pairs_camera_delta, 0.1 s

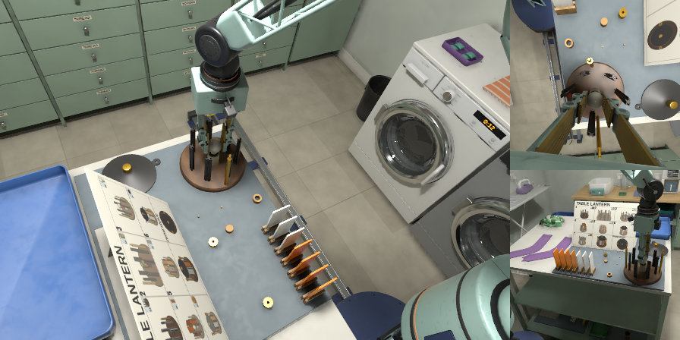R -114 -75 947, -15 55 82, -95 13 -27, 39. Camera 1686, 15 -56 -82

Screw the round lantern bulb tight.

rotation rx=-1.8 ry=+6.7 rz=+9.8 grip=-3
